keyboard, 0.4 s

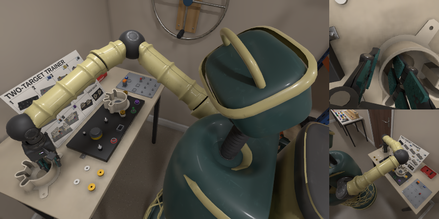R -398 694 345, 0 100 0, -75 0 -66, 28. Base. Camera 737, 7 70 71, 100 -9 0

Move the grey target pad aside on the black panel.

> d1 r28 w1 z3
